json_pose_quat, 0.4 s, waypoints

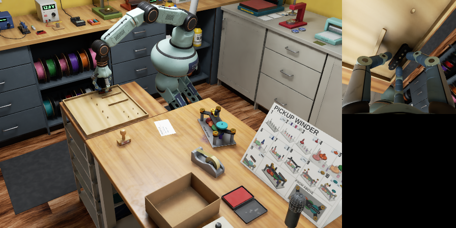R -216 -651 833, -2 0 -100, -89 46 2, 37, tips 0 -26 146, 23 14 146, -23 14 147. Base. Camera 962 -1961 1824, -40 72 -56, 87 49 1
{"arm": {"position": [-0.216, -0.651, 0.833], "rotation": [0.008, 0.520, -0.854, -0.004], "gripper": 0.037, "thumb": [0.000, -0.026, 0.146], "index": [0.023, 0.014, 0.146], "middle": [-0.023, 0.014, 0.147]}, "base": [0.000, 0.000, 0.000]}

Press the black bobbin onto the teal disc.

{"arm": {"position": [-0.213, -0.651, 0.831], "rotation": [0.006, 0.520, -0.854, -0.005], "gripper": 0.038, "index": [0.023, 0.015, 0.147]}}
